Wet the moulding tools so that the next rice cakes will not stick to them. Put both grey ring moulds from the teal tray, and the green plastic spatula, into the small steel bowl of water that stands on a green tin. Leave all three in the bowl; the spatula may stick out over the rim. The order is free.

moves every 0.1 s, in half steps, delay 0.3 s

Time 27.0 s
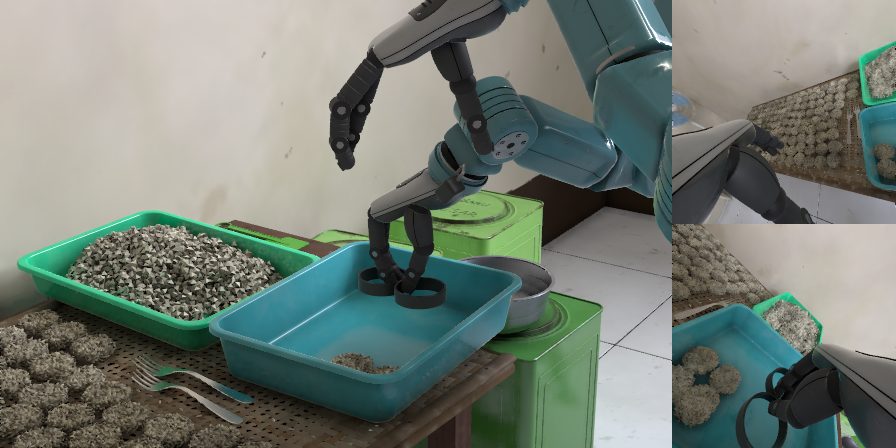C522 R512628536500600499421500562002t516539624i521555625m505556625e584601568 L512571474500600500599500513096t515512623i521394624m504394625e559561420

R513492534501494502500
R524490561500492500500
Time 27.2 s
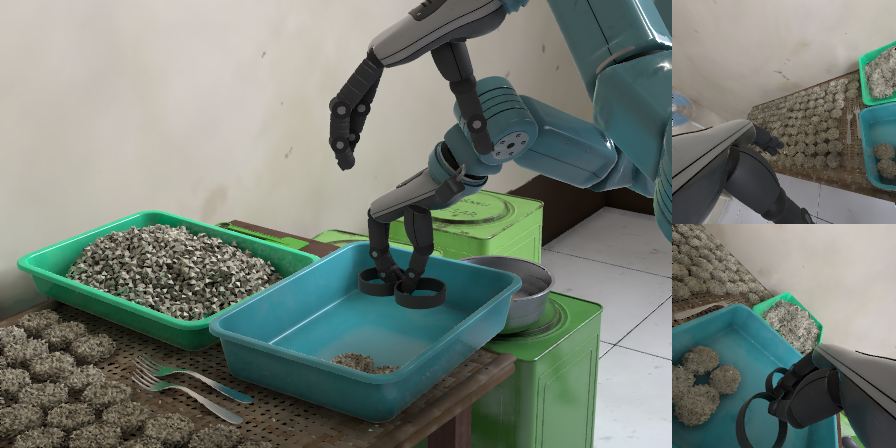C522 R512628536500600499421500562002t516539624i521555625m505556625e584601568 L512571474500600500599500513096t515512623i521394624m504394625e559561420

R534490580499490498500
R539492594500488500500
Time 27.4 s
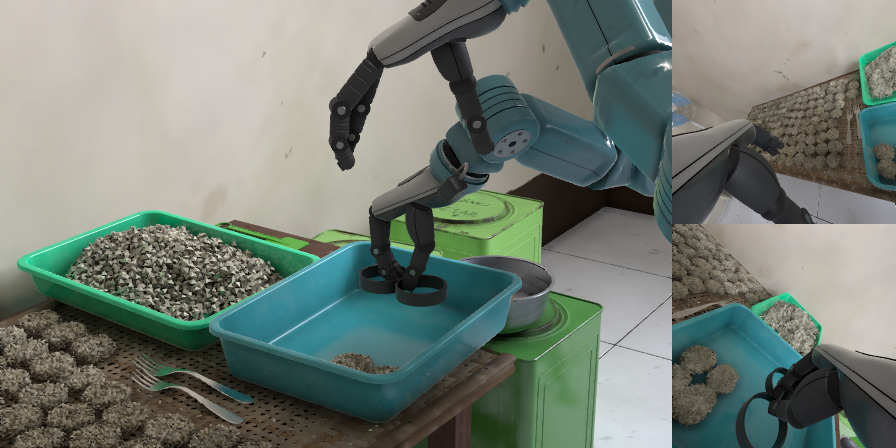C522 R513627538499600500421499561002t516539624i521555625m505556625e584601569 L512571474500600500599500513096t515512623i521394624m504394625e559561420

R541496598500488500500
R542500599500488500500e561474603
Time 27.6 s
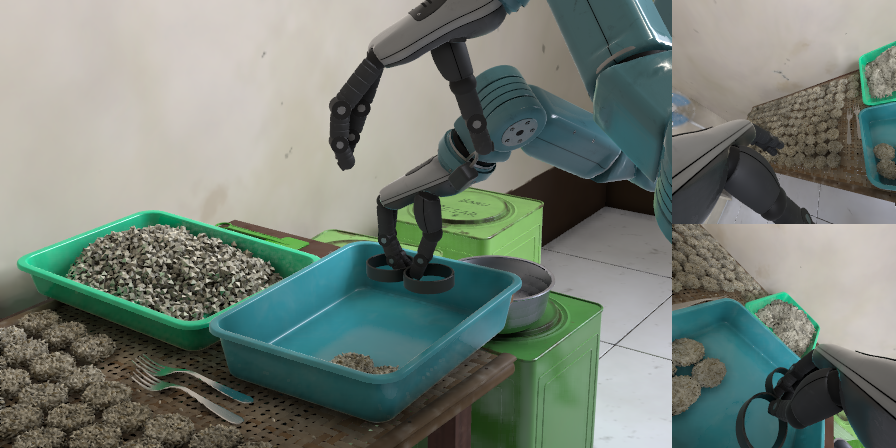C522 R516626545499600500419500558002t516539624i521555625m505556625e587602575 L512571474500600500599500513096t515512623i521394624m504394625e559561420

R542502599502488499500
R541504602502488499500
